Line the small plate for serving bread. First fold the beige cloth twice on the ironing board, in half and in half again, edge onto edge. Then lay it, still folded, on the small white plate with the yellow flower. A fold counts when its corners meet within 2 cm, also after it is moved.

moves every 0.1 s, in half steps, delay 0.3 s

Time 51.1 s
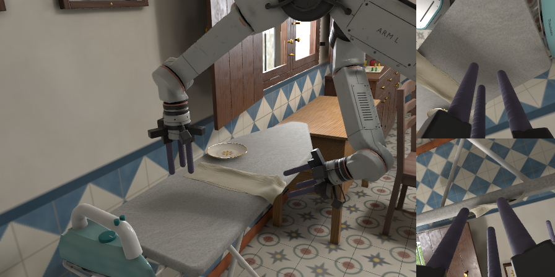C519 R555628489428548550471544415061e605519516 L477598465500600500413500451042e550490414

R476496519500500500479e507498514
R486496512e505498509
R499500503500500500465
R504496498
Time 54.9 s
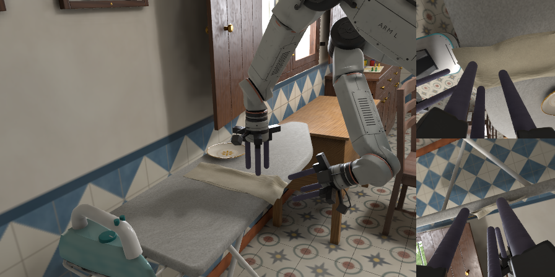C519 R558629486428548550470544415060e604523517 L533617494500600500418500557048e561485427

L502498499
hold
hold
hold
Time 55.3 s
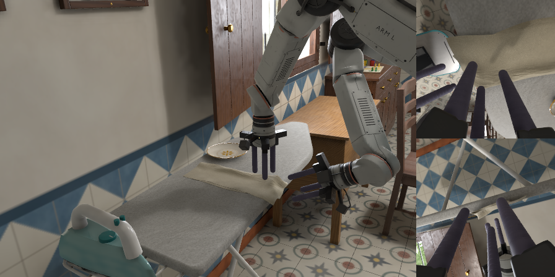C519 R558629487428548550470544415060e604523517 L537621497500600500418500557048e563487431

hold
L500498500
hold
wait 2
L502518499
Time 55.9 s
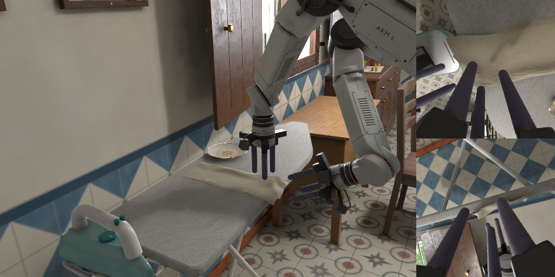C519 R558629487428548550470544415060e604523517 L537621497500600500418500557048e562488431

L502536499
L503538501
L502530499
L502522499
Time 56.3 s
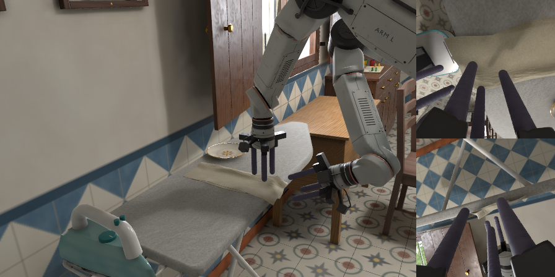C519 R558629486428548550470544415060e604523517 L537624497500600500418500557048e562489432

L503514501
L506506504500498500500
L510500511500496500500
L512500514500494500497
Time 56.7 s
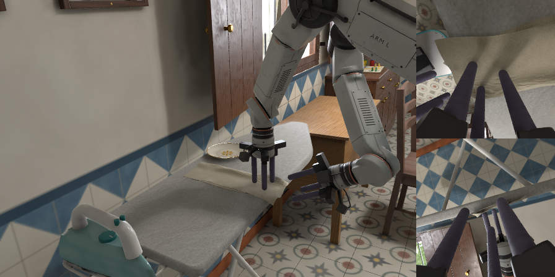C519 R558629487428548550470544415060e604523517 L537630498500600500418500557048e561493435

L512500514500494500509
L512500514500494500500
L513500516500494500500
L513500516500494500500
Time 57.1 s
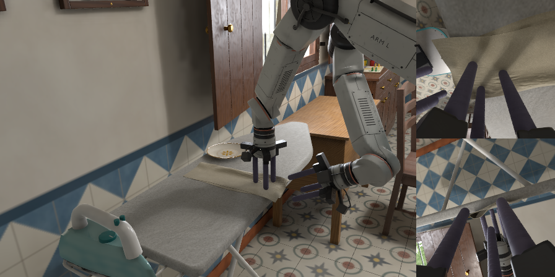C519 R558629486428548550470544415060e604523517 L538631500500600500416500554048e562494437

L512500514502494499500
L509496509502496499500
L504490503
L502478499
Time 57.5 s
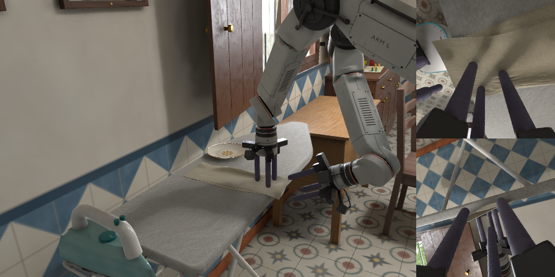C519 R558629486428548550470544415060e604523517 L540631503500600500413500550047e564495439

L502464499
L502452499
L504448498
L504466498
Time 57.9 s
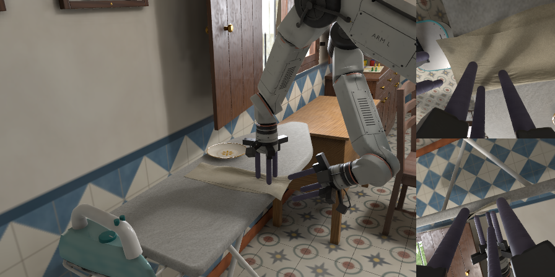C519 R558629487428548550470544415060e604523517 L541628504500600500413500549047e564494439

L502488499
hold
hold
R493516504500500500504 L484476490
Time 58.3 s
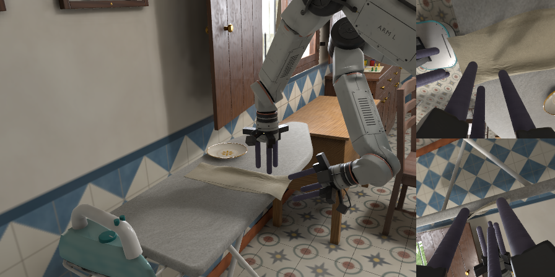C519 R558629486428548550470544415060e604523517 L541619503500600500413500549047e566488436

R481534507 L465454480
R472534515 L448448468
R464524523 L434454459500502500497
R458512528 L427464454500504500500
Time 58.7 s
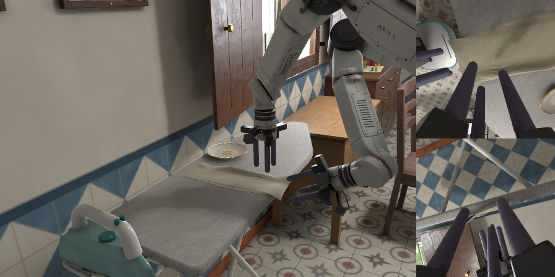C519 R557632487428548550470544415060e604524517 L538616503500600500413500549047e566487434

R458500528500500500491 L424474451500504500496
R476490519e508492516 L422480448498506501500
R496484505500498500472e507492514 L423482445498506501500
R507480496 L425486446501506502500
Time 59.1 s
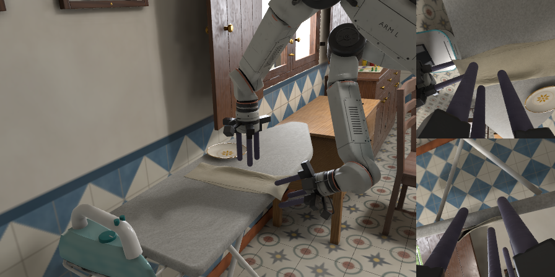C519 R548636493428547550470544415064e604528518 L523607494500600501414500551043e560484424

R508476498499500503482 L425488446501504502500e463522458
R509484495 L429492449498504501497e464528465
R507488496500502500490 L433494453498504501500
R505492497500502500490 L447496462
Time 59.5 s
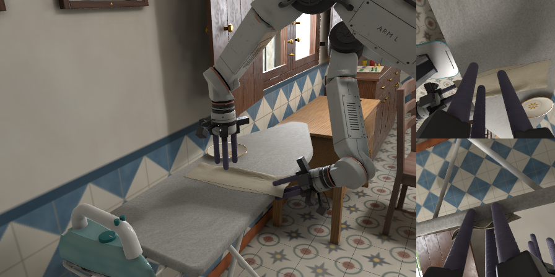C519 R547634494427548550471544415030e605526520 L506604482500600501416500554043e553485414

R506494499500500500494 L462498470500502500500
R504494500500500500495 L483498484
R503492501500500500495 L497496495
R503492501500500500495
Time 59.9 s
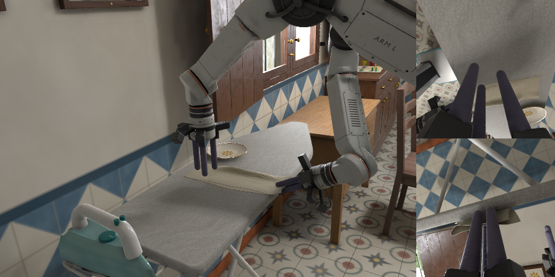C519 R547632493428548550470544415009e606524520 L492604472500600500417500556040e547490406

R503492501500500500495
hold
hold
hold
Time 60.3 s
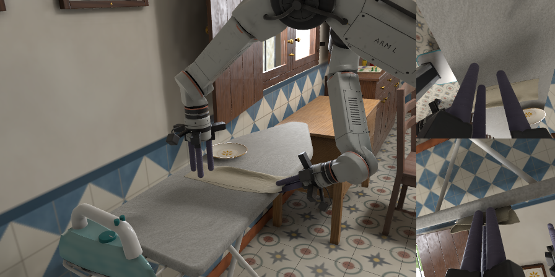C519 R548630493428548550471544415009e606523520 L490603471501600500418500557040e545491405

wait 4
L504496503
hold
hold
L504498500
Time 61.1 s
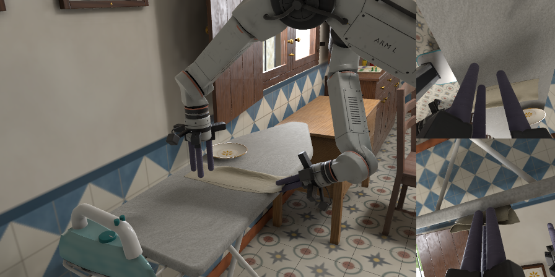C519 R547630493428548550471544415009e606522520 L490603471500600500418500557040e546491405

hold
R503496501
R503486501498500496500
R501476502493500490500
R499464503489500483500
R500454504486500480500
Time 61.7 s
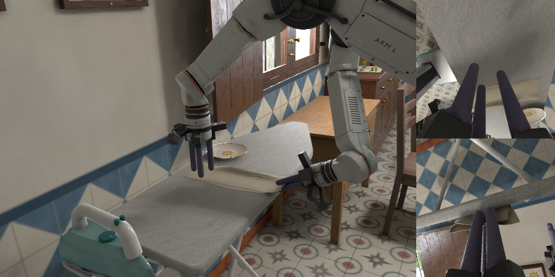C519 R548630493428548550471544415009e606522520 L490603471500600500418500557040e546490405

R503446501483500475500
R504442500481500472500e556446548
R507440496479500472500e557454545
R510442493479500472500e551462539
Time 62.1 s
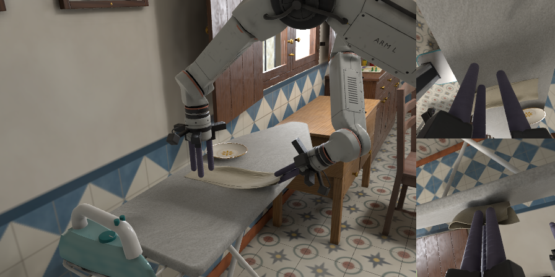C519 R547621494435562545476539411009e612512526 L490603471500600500418500557040e546490405

R513444491481500472500e545470531
R517444489481500472500e539478527
R520442486481500472500e535484525
R523440484480500470500e531488520
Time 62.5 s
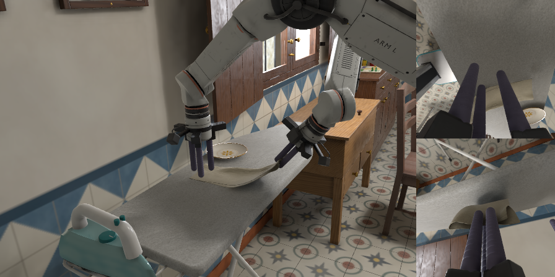C519 R548609492450580534484530406009e624500535 L490603471500600500418500557040e546491405

R531436477480500470500e526488516
R539434471481500472500e523486511
R544442471483500475500e519488506
R542452472486500478500e513490503
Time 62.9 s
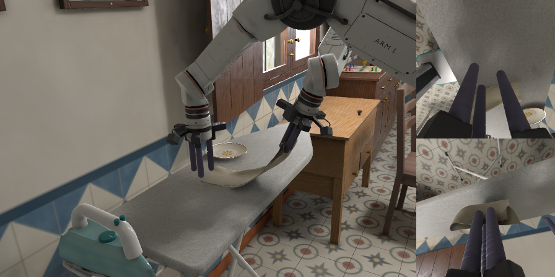C519 R552596489469593521489518402009e633495540 L490603471500600500418500557040e546491405

R534464478489500483500e505494502
R524476485494500488500e503498501
R514488493
hold
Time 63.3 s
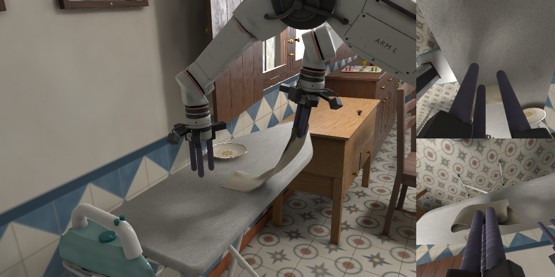C519 R561584482486599509492508401009e638491541 L490603471500600500418500557040e546491405

hold
hold
hold
hold
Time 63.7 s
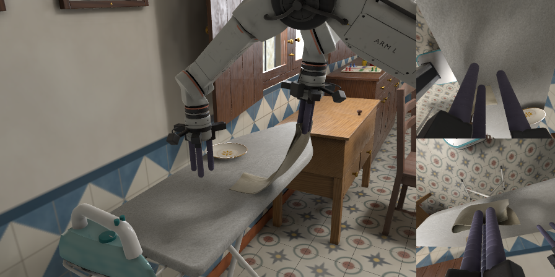C519 R563582481490599507492506401009e638490541 L490603471500600500418500557040e546491405

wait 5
R492502506497500499500
R480508513495500496500
R466516522495500494500
R456524527496498493500e467542506
R448532531494498492500e459554503
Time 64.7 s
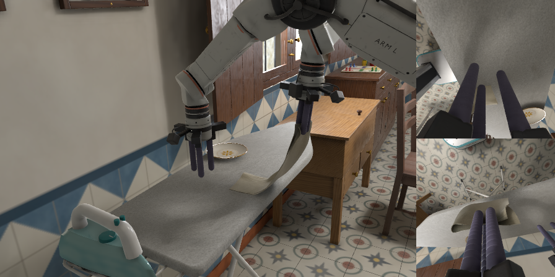C519 R562582482491599506492505400009e638491541 L490603471500600500418500557040e546491405

R444538531493498490500e456558498
R443544529492498488500e453560491
R446550526492498488500e450562485
R449554524493498490500e450564481
